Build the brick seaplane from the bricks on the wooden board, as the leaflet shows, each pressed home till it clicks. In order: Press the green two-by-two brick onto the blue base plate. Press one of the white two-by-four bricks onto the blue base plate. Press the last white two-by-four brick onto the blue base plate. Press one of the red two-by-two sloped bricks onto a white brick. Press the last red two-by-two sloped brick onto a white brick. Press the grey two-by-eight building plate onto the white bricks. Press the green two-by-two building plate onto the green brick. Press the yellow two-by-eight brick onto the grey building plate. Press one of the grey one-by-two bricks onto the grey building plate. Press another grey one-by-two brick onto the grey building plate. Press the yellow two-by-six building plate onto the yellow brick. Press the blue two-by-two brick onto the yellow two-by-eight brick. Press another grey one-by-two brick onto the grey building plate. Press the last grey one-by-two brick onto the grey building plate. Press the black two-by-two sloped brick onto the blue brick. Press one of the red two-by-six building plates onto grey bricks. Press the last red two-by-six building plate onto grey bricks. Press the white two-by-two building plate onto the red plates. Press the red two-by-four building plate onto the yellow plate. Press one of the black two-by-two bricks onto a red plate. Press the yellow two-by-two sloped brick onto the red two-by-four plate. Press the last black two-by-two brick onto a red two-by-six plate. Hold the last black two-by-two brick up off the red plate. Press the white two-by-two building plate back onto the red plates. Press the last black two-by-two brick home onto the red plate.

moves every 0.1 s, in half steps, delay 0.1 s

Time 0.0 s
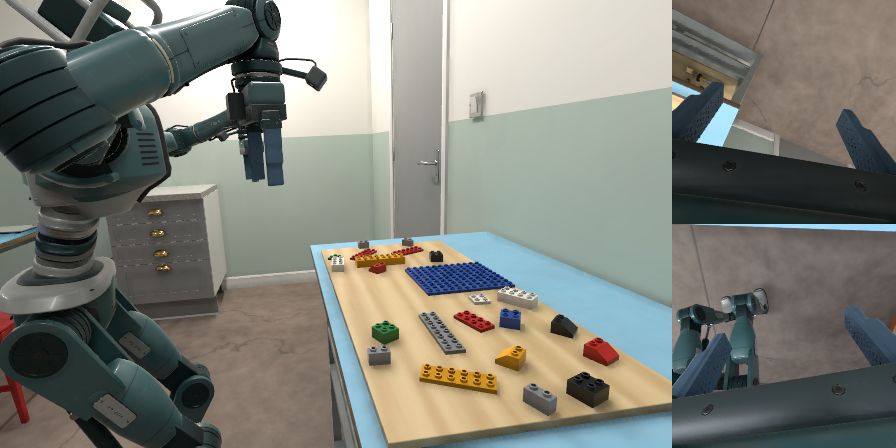C512 R478514388497600500539501408110e443494330 L431528556499600500459499591110e363496580

hold
R498512506
R496528514
R496550522
R494570532
R494584540
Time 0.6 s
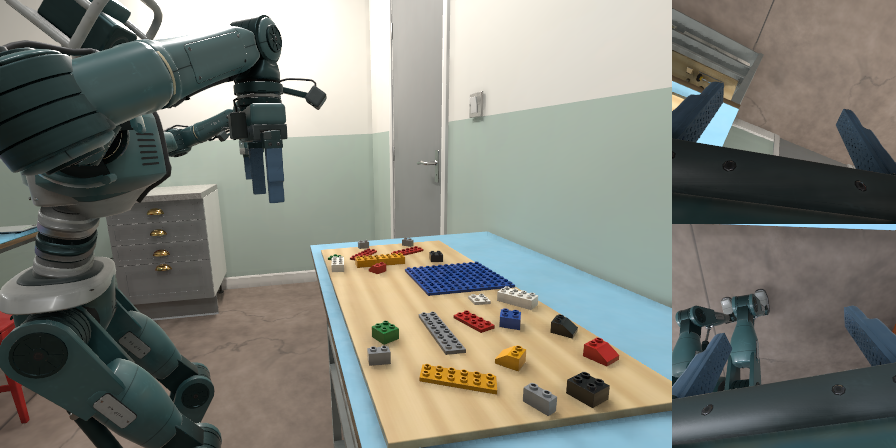C512 R477522392497600499539500408110e443495330 L431528556499600500459499591110e363496580

R494590546
R492592546
R494590544
R496576540
R496560532
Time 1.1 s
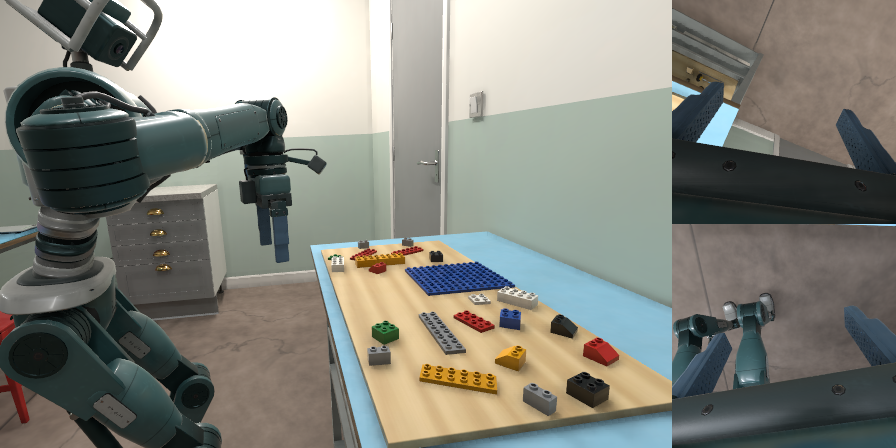C512 R475547404497600499539501408110e449504334 L431528556499600500459499591110e363496580

R496540520
R498516508
hold
hold
E497500
E482503
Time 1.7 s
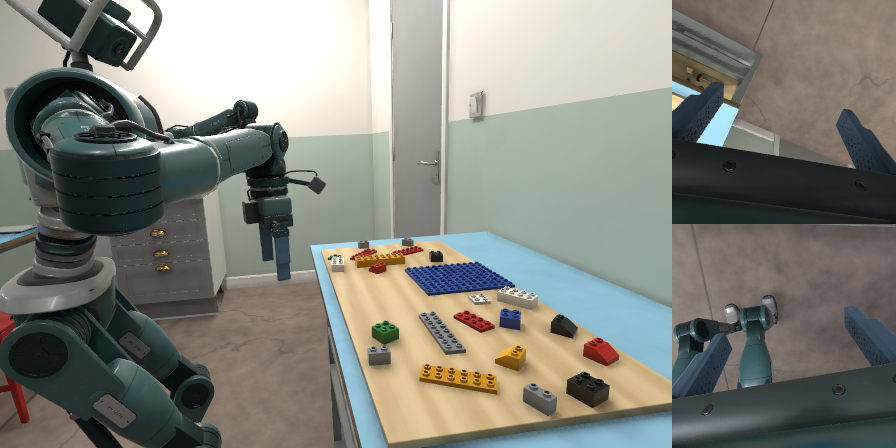C512 R475554408497600500539501408110e451510337 L431528556499600500459499591110e363496580

E460506
E446508
E451507
hold
hold
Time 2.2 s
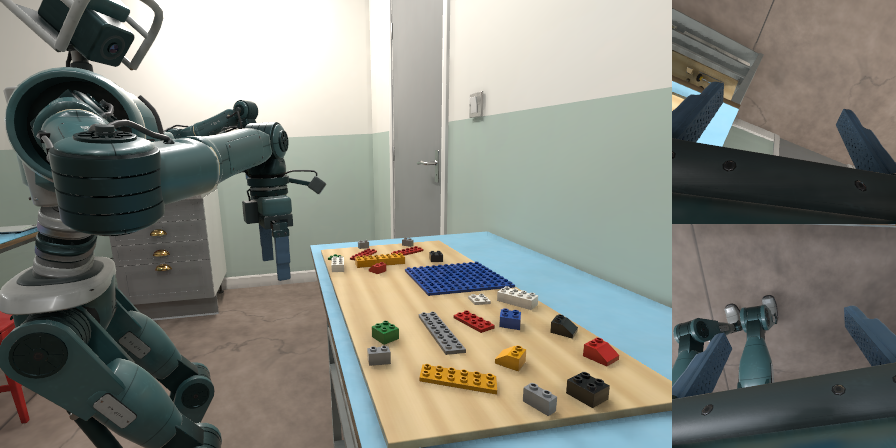C512 R475554408497600500539501408110e451510337 L431528556499600500459499591110e363496580

hold
hold
hold
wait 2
B503499499
B513495497
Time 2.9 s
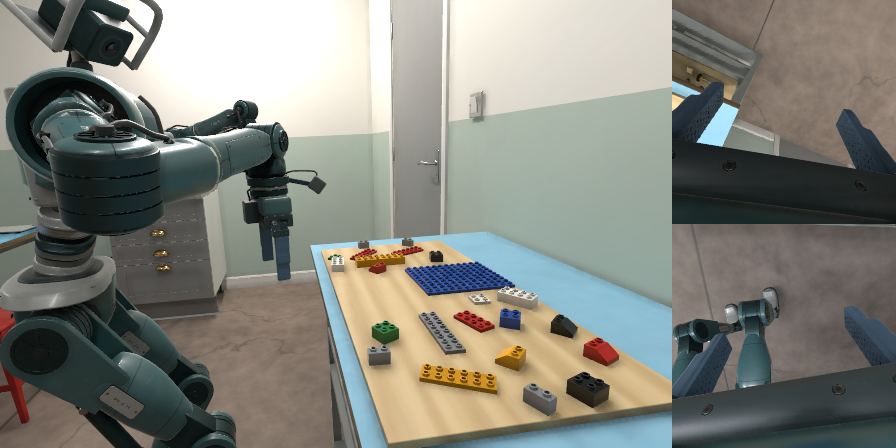C512 R475554408497600500539501408110e451510337 L431528556499600500459499591110e363496580

B526490493
B539486490
B548482487
B554480486
B554480486
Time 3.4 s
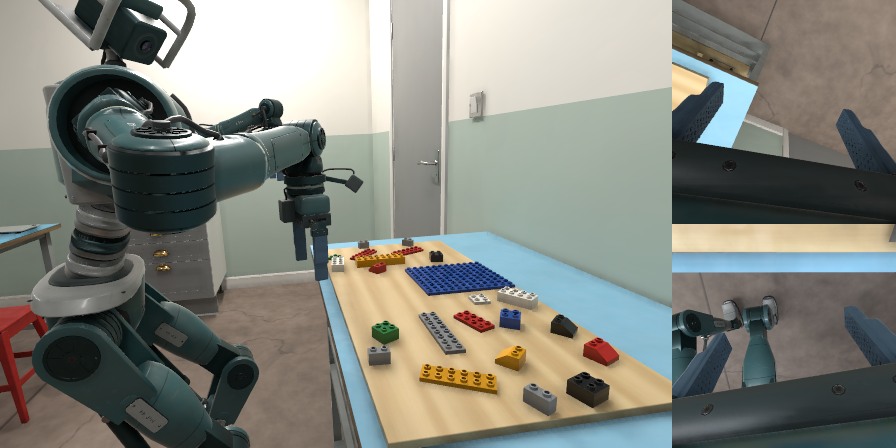C512 R494554405498600500536501407110e465510335 L455528555499600500462499593110e384496581

B552480486
B546482488
B538486490
B526491493
B512496496
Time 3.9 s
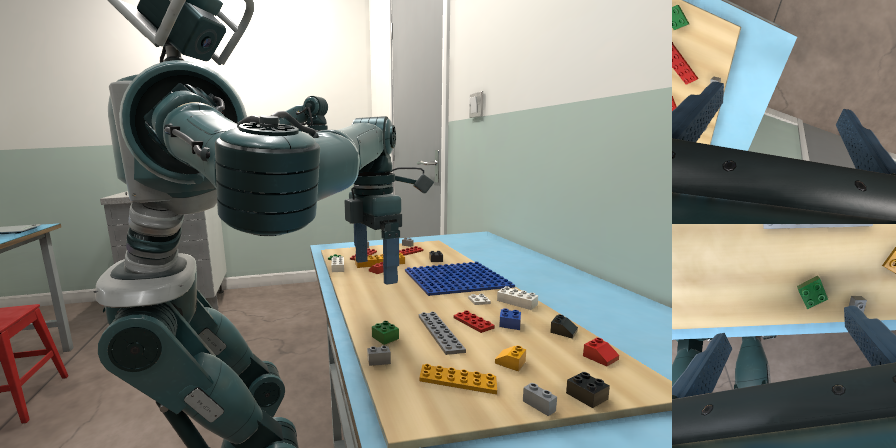C512 R519555400497600500531501405110e488510332 L488528551498600500467499594110e420496581

hold
hold
hold
hold
hold
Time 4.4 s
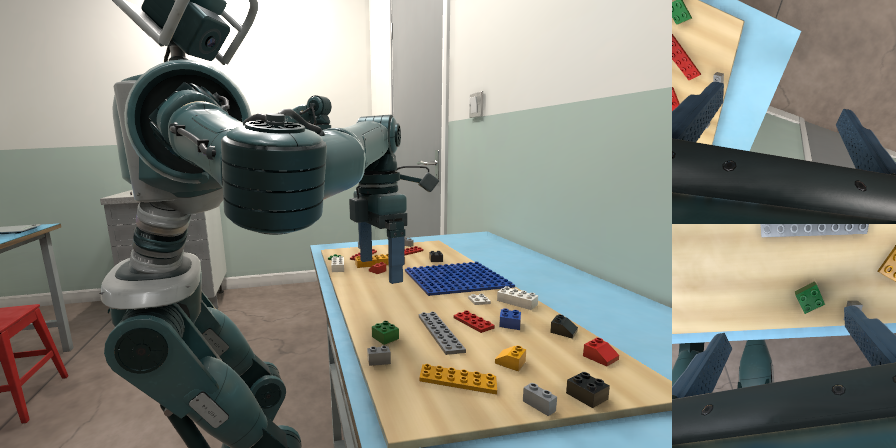C512 R520554400497600500531501405110e490510331 L489528551499600500467499594110e423496581

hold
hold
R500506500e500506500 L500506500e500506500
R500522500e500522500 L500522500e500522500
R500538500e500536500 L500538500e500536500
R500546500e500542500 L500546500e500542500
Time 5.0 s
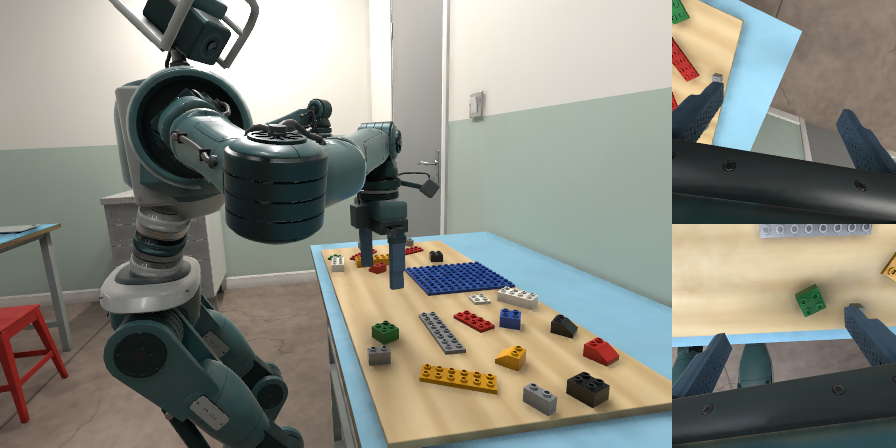C512 R520558399497600500531501405110e491512331 L489532551499600500467499594110e423498581

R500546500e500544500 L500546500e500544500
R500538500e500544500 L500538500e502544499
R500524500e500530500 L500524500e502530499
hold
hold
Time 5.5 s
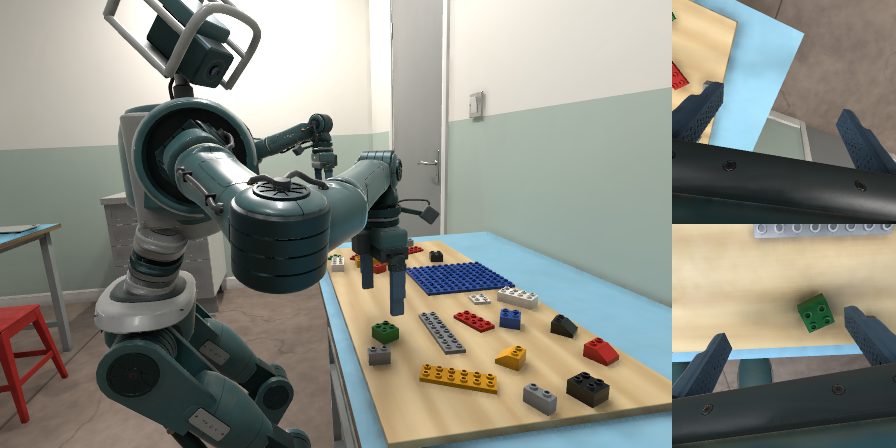C512 R520568399497600500531501405110e491523331 L489542551499600500467499594110e424509581

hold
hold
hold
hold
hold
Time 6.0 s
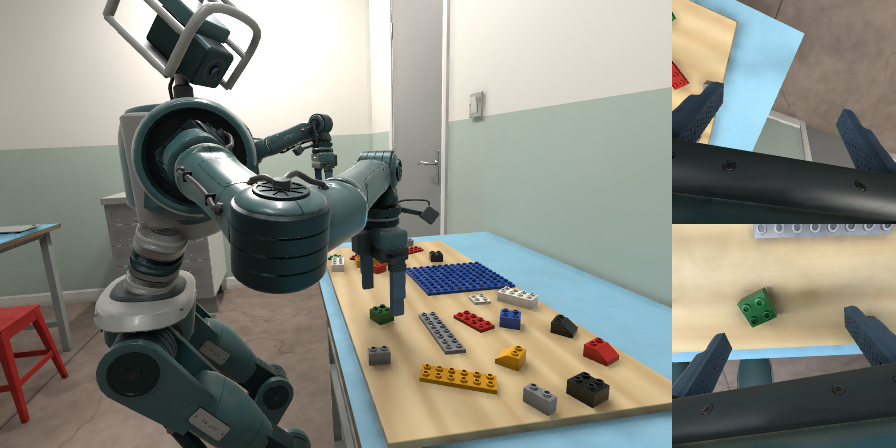C512 R520567399497600500531501405110e491523331 L489541551499600500467499594110e424509581

R503504520500486500460
R503510539500474500460
R504518543500472500460
R505522534500476500460
R502514518500486500460
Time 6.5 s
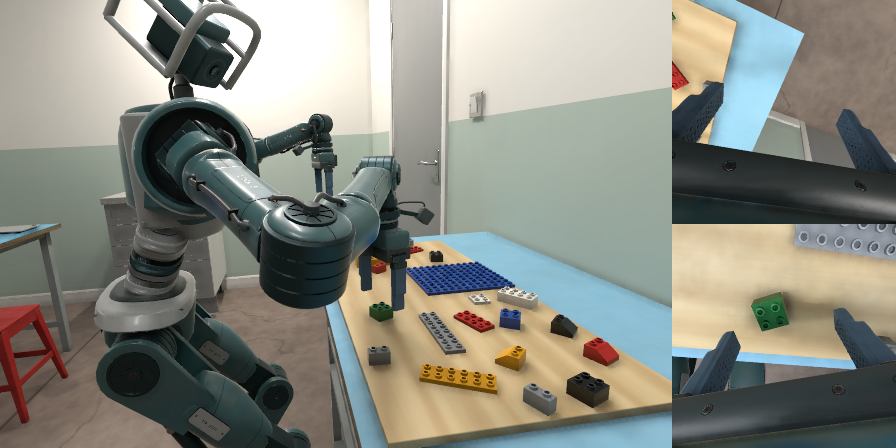C512 R521570407497600499547501412087e495529337 L489542551499600500467499594110e424509581

R500504506500496500460
hold
hold
hold
R499520503
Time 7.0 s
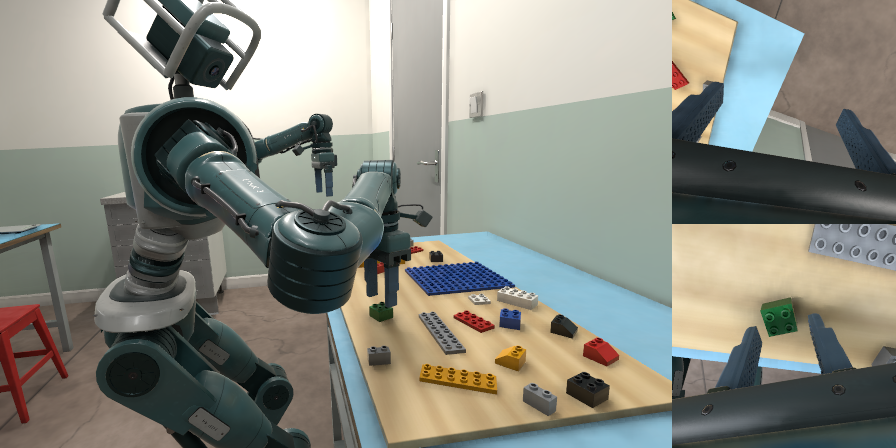C512 R521572409497600499550501414043e497531339 L489542551499600500467499594110e424509581

R497536505
R497534505
R499522503500500500460
R501510502500500500460
R501504502500500500460
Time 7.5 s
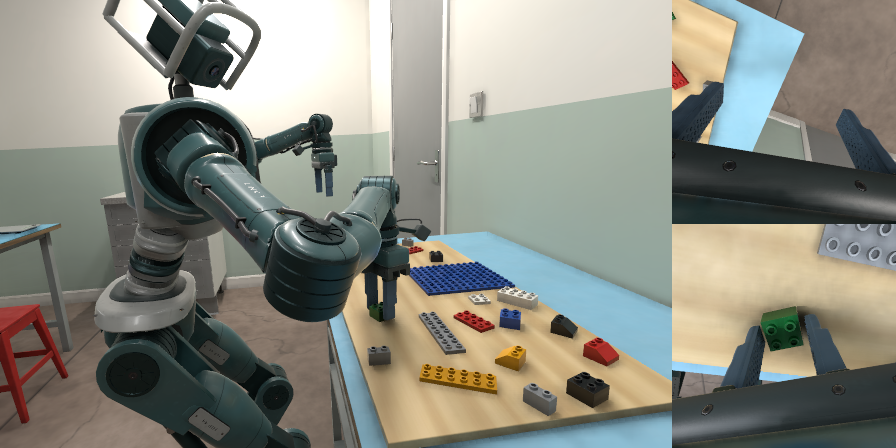C512 R521578410497600499550501414036e496534339 L489542551499600500467499594110e424509581

R500500500
R500498500
R505486503
R515474512502502499500
R541474535500508500500
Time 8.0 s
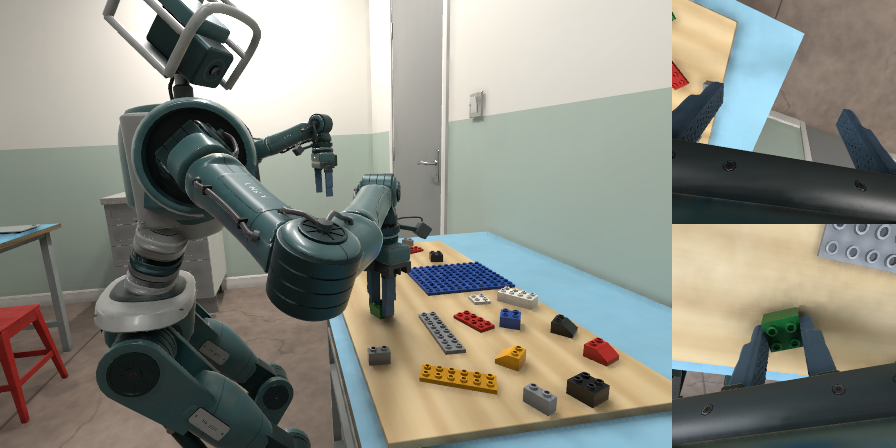C512 R522576410497600499550501414031e497534340 L489542551499600500467499594110e424509581

R566482558500514500500e557516567
R584490569500516500500e564504577
R595496567499518498500e562488578
R599498568499518498500e557486582
R600498570501518497500
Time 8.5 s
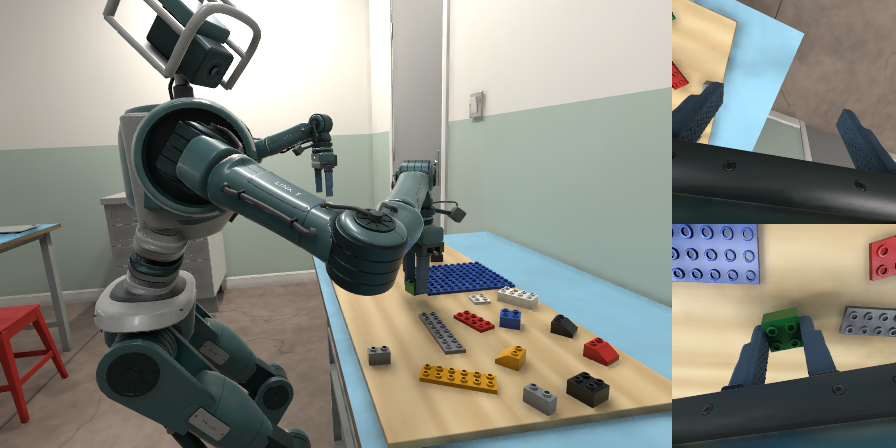C512 R542573426497600499538501407031e511535357 L489541551499600501467499594110e424509581

R597500575501518497500
R589502575501516497500
R589504575501516497500
R590504571499518498500
R580506562499516498500
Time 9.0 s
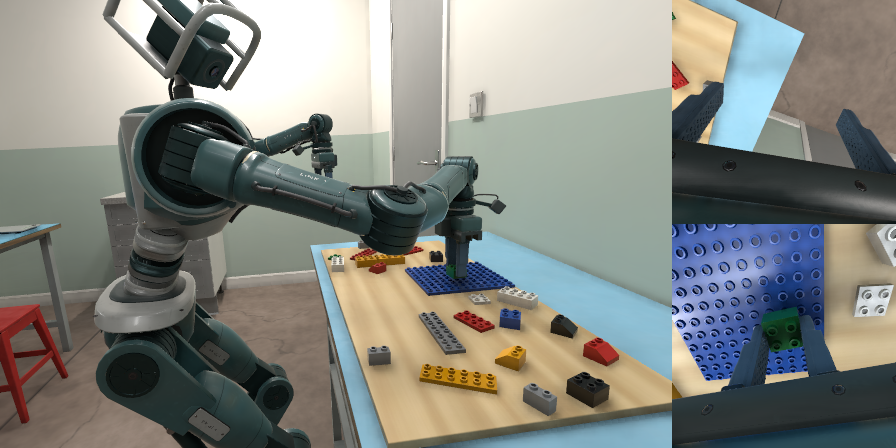C512 R568573446496600500522501402031e522531384 L489541551499600501467499594110e424509581

R564508552501512497500
R543508532
R523504518501504497500
R511504507
hold
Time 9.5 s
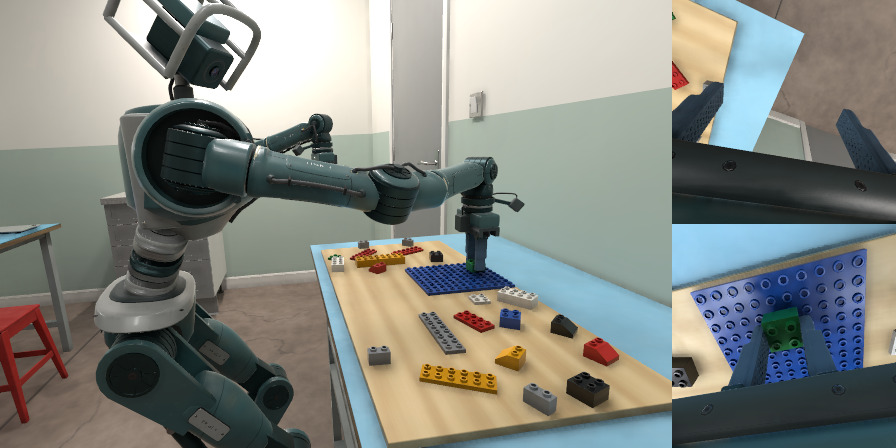C512 R580574456497600501514501401031e524525406 L489542551499600500467499594110e424509581

hold
hold
R499508498
R497514497
R494510496500498500500
R494504496
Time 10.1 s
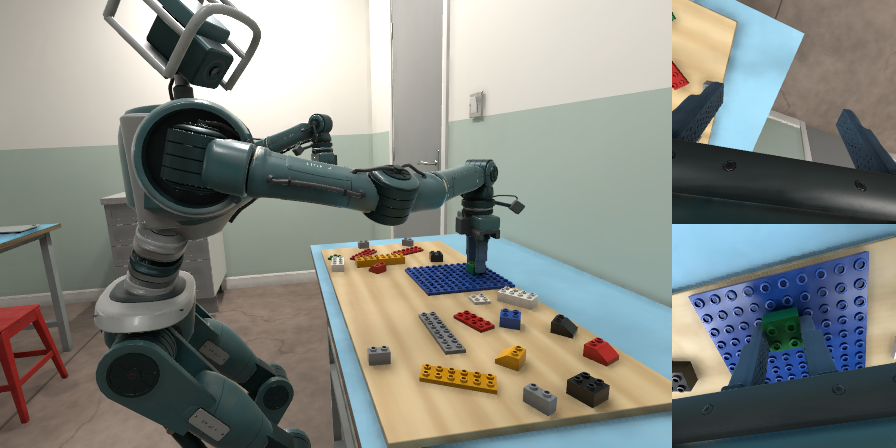C512 R580576456497600501514501401031e524525406 L489542551499600500467499594110e424509581

R497504499
R499504503
R503504501
R505504496
R503504497
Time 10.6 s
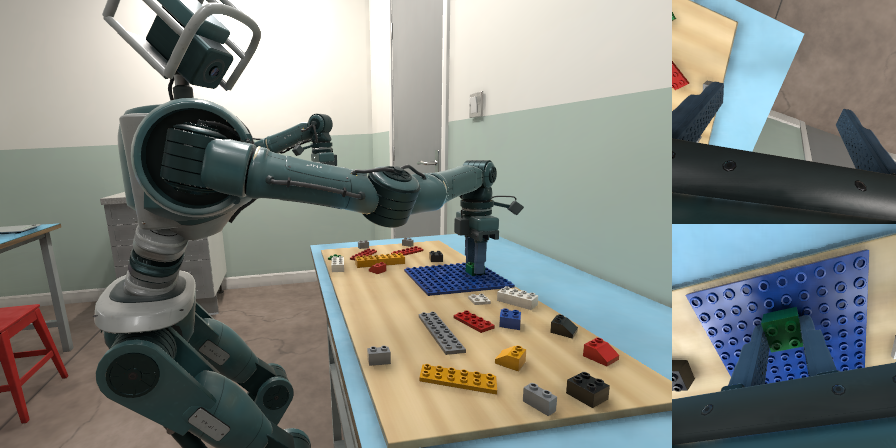C512 R580576456497600501514501401031e524526405 L489541551499600500467499594110e424509581

R500506500
R498516501
R499526498
R499526498
hold
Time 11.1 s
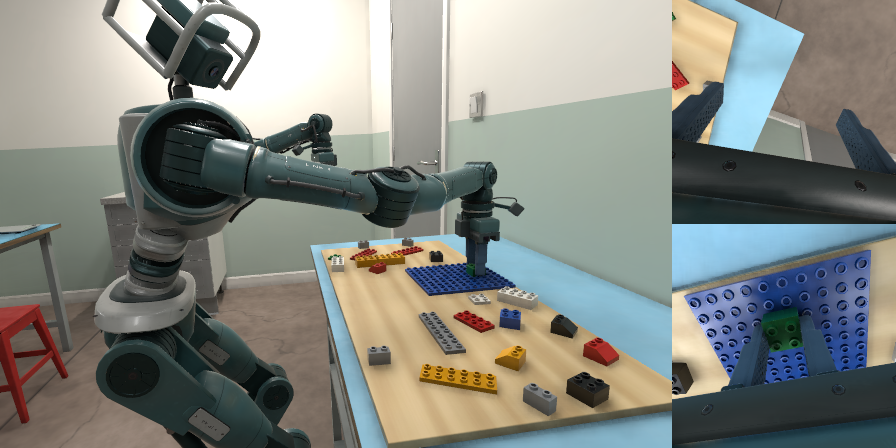C512 R580577456498600501514501401031e524526405 L489541551499600500467499594110e424509581

hold
R499510496
R499500496500500500515
R499498496500500500512
R499496498
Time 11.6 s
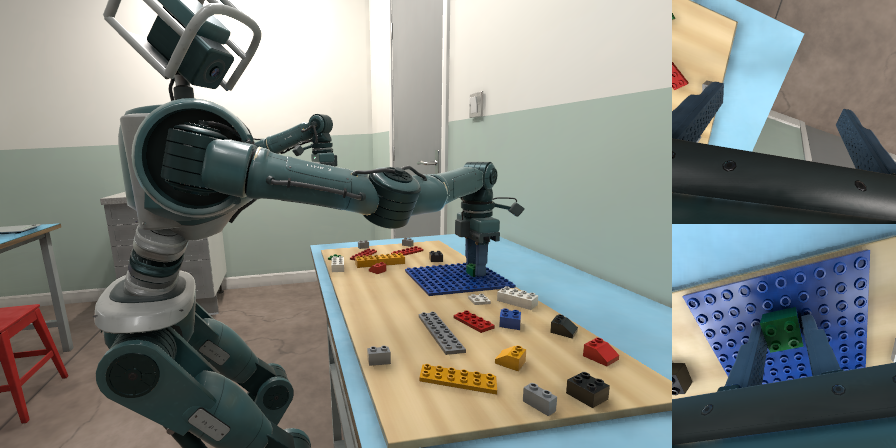C512 R580577455498600501514501401039e524526405 L489542551499600500467499594110e424509581

hold
R500496500
R501478497500504500500
R505460490500510500500
R509464465500526500500 L500500500
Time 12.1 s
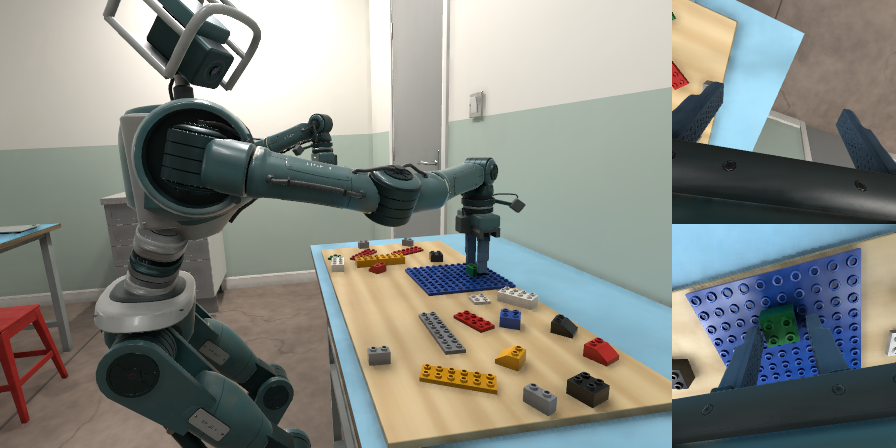C512 R580573455498600501512501401043e524525404 L489541551499600500467499594110e424509581

R514478440500544500500e503504459
R515488427500556500500
R514494423501560502500
R514500423501560502500
R515504425500558500500
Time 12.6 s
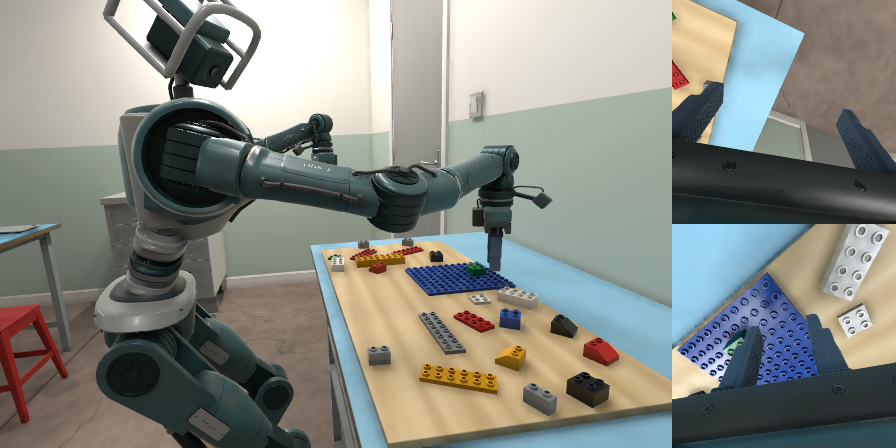C512 R583568437498600502466501406043e525525393 L489541551499600500467499594110e424509581

R514506430500554500500
R512508435498548501500
R508512449498538501500
R505514465500526500500
R502510482500512500500
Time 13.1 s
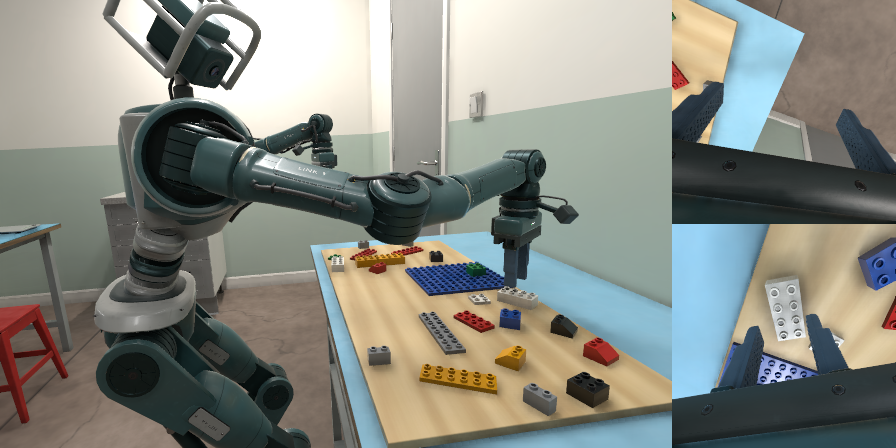C512 R586571420499600502428501430043e523527382 L489541551499600500467499594110e424509581

R500504494
hold
hold
R501518502
R501534504
R503534501
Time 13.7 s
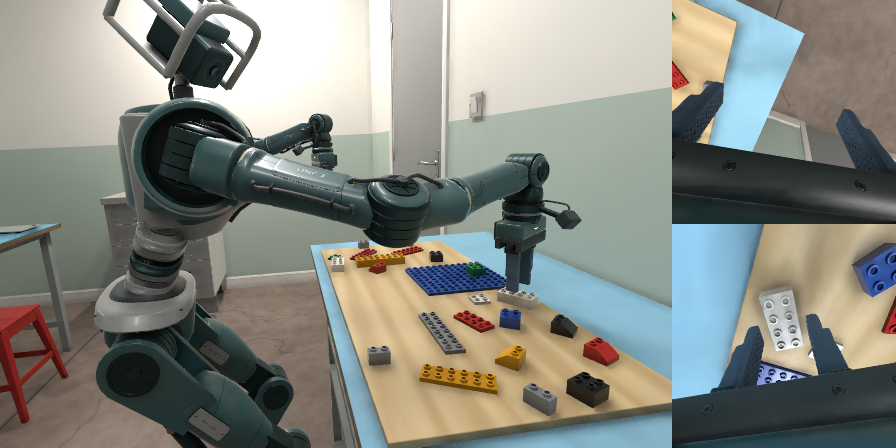C512 R586573418499600502426501432043e523528380 L489541551499600500467499594110e424509581

R502524499500500500460
R500512500500500500460
R500504500500500500460
hold
hold
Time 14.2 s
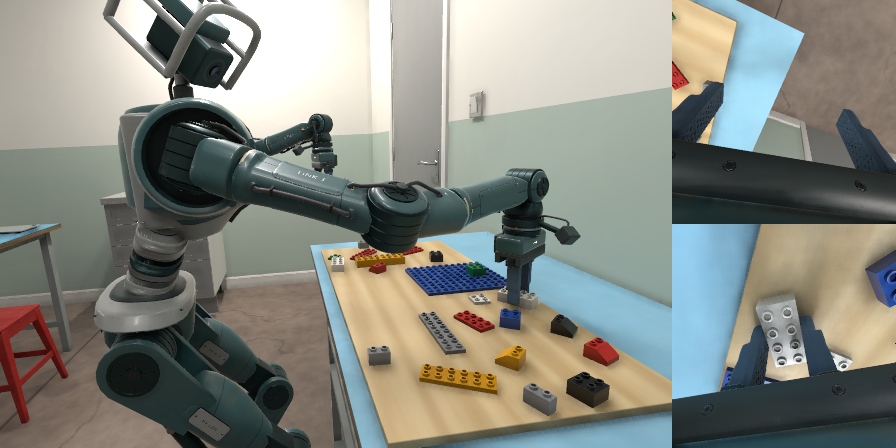C512 R586579419499600502426500432031e522530381 L489541551499600500467499594110e424509581

hold
R499496503500498500500
R494480513500492500500
R484462529500484500500
R468460562500466500500
R452468590500448500500e504504530
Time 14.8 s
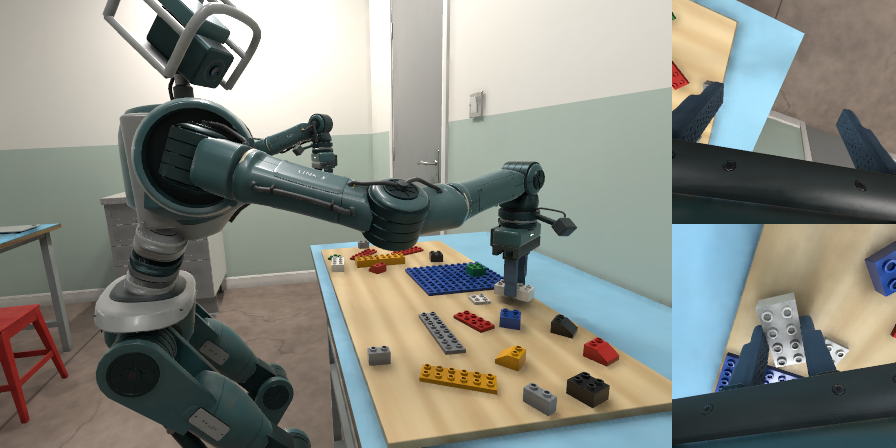C512 R585574422499600502431501428031e523528381 L489541551499600500467499594110e424509581

R447476605500438500500
R444482610500434500500
R441490613500432500500
R442504610501434502500
R454518588501448502500
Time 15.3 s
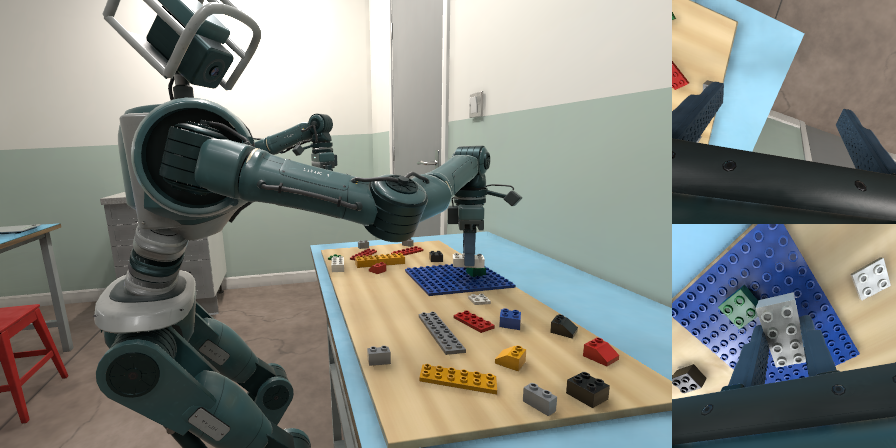C512 R571568450498600501482500402031e524528393 L489541551499600500467499594110e424509581

R467528564500460500500
R482530534500478500500
R492524513502492499500
R497514503
R500504500500500500500
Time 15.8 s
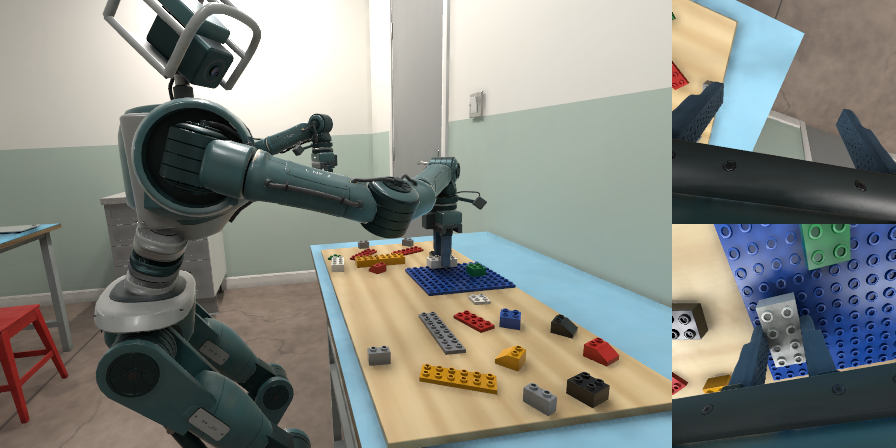C512 R563575465498600500514500401031e523530402 L489542551499600500467499594110e424509581

hold
hold
R499506498
R497510499500498500500
R499508503
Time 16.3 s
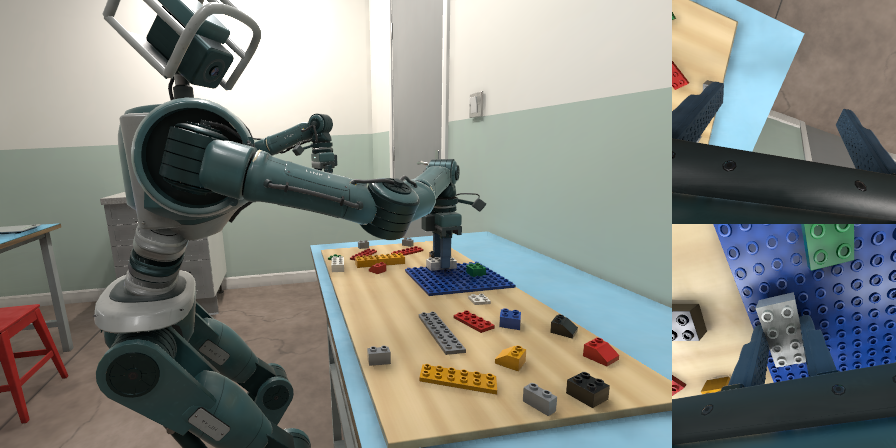C512 R563575465498600500514500401031e523531402 L489541551499600500467499594110e424509581

R499504504
R501504504
R503504501
R500504500
R496504499
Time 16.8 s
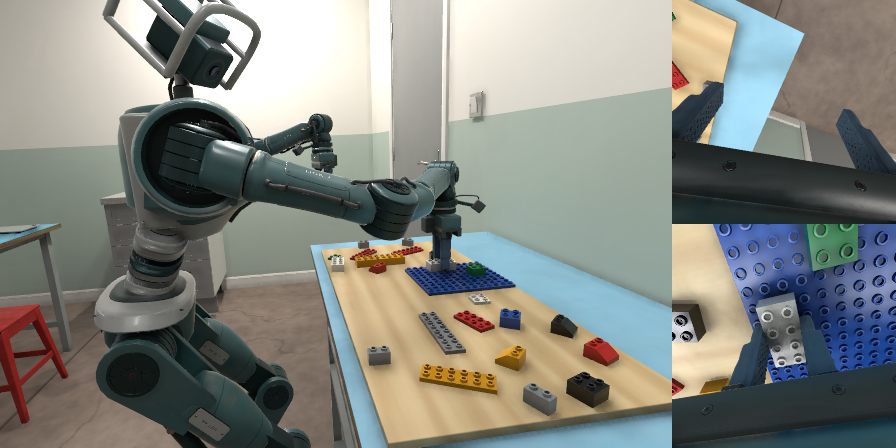C512 R563576466498600500515500401031e523531403 L489541551499600500467499594110e424509581

R497502499
R502506499
R504520501
R504534501
R502536499
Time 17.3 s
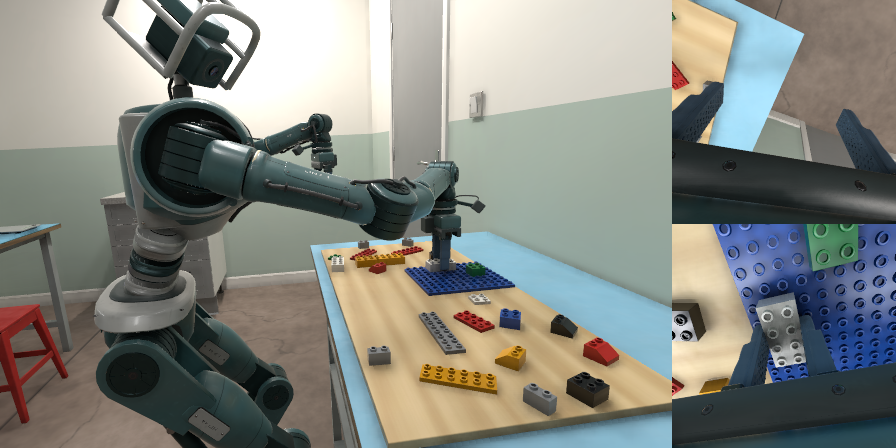C512 R563576466497600500515501401031e523531403 L489541551499600500467499594110e424509581

R502532499
hold
hold
R503514501e497512503
R503500503500500500514
R503496503500500500512
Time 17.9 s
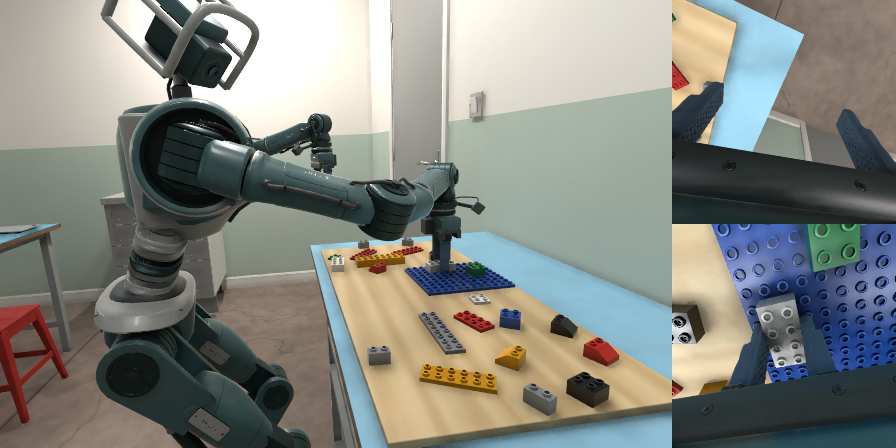C512 R563577466498600500515501401031e523532403 L489542551499600500467499594110e424509581

hold
hold
R500496500
R494478500
R481462500500502500532
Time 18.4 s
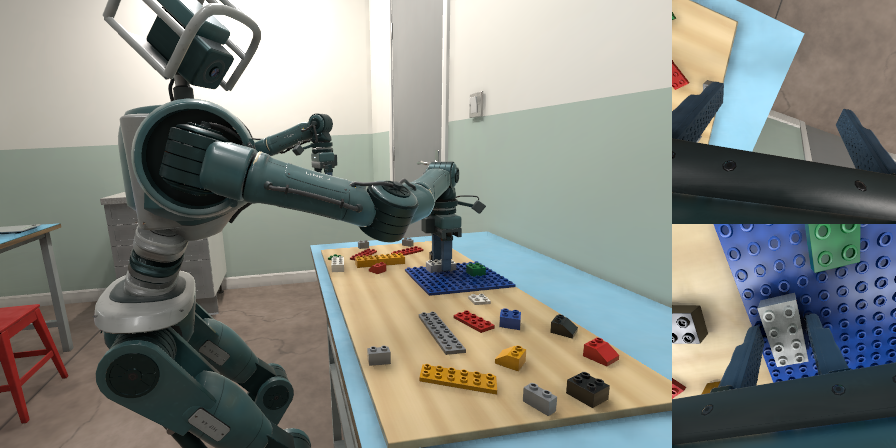C512 R563576466498600500515501401043e523531403 L489541551499600500467499594110e424509581

R449462511500504500500
R419472523500506500500e499502492
R400484530500508500500e504486488
R394494530499508503500e508474493
R389498527499508503500e505482503
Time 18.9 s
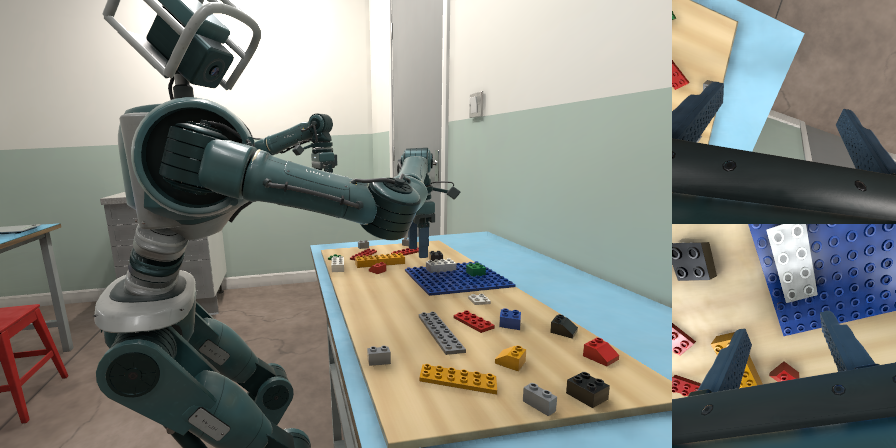C512 R547568470499600501511501401073e524529401 L489541551499600500467499594110e424509581

R387498528501508502500e503488514
R387500528501508502500e501490521
R391504526501506502500
R400508523501506502500
R413512523499506503500e493504536
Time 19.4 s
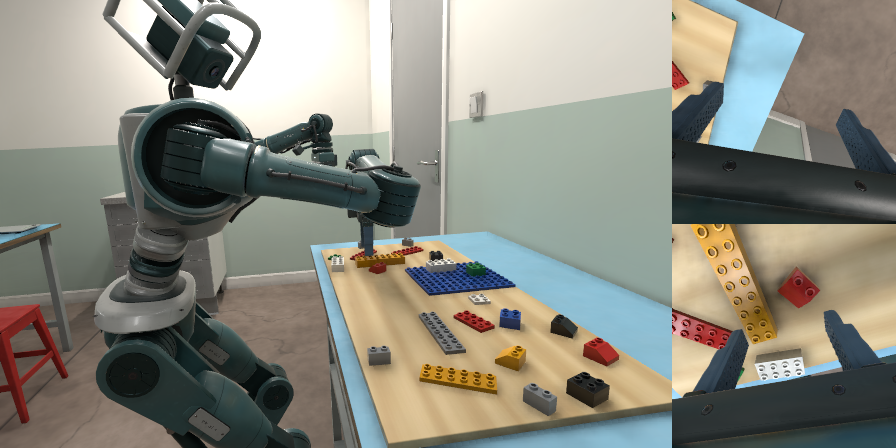C512 R516568478498600501504501400075e524526405 L489541551499600500467499594110e424509581

R435514520498504501500e496490533
R458514514500504500500e497494522
R477510508
R492504503
hold
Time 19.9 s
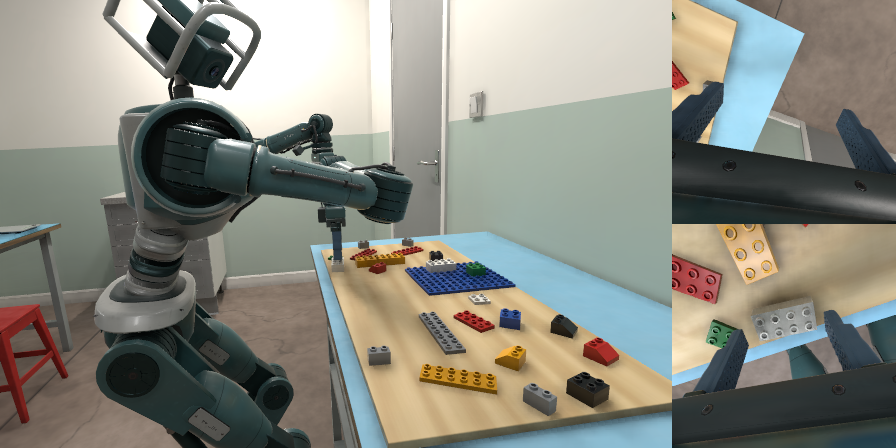C512 R501571482498600500499500400075e523526412 L489542551499600500467499594110e424509581

hold
R501518497500498500500
R501536497
R499534498
R499522498500500500460
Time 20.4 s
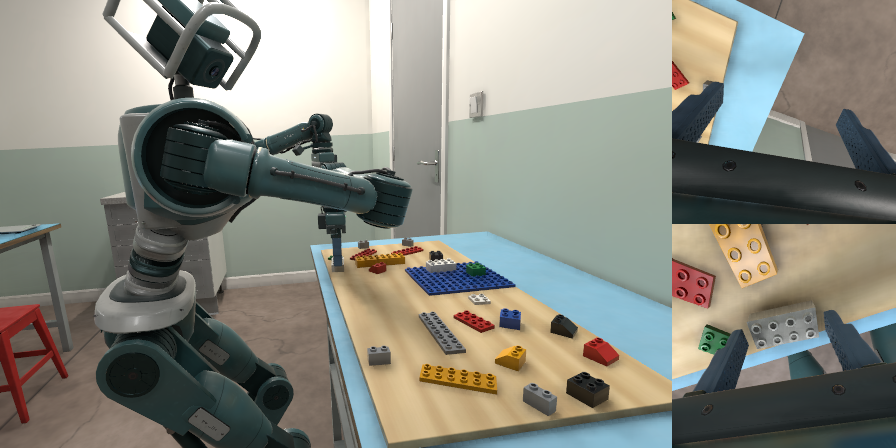C512 R501576482498600500500500400075e522528411 L489541551499600500467499594110e424509581

R500512500500500500460
R500504500500500500460
R500500500500500500460
R502496499500500500490
R507476496500504500490
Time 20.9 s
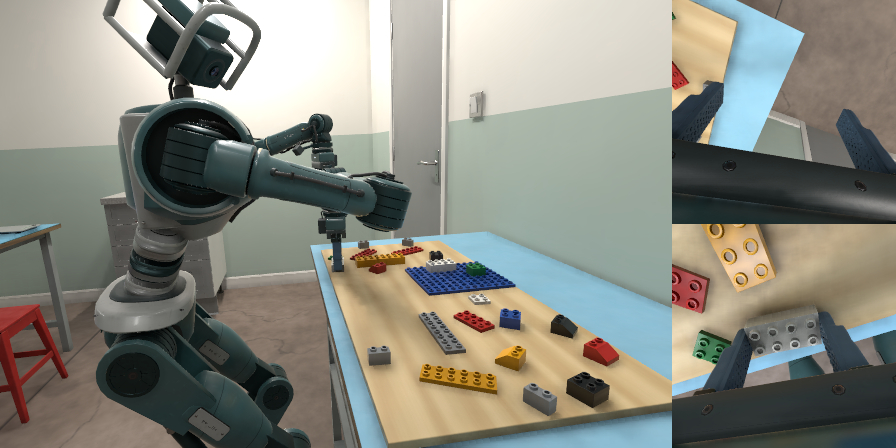C512 R501578482498600500500500400063e522530411 L489541551499600500467499594110e424509581

R517456488500510500490
R545452472500528500500
R575458453500546500500
R595472445500558500500
R605484441500564500500
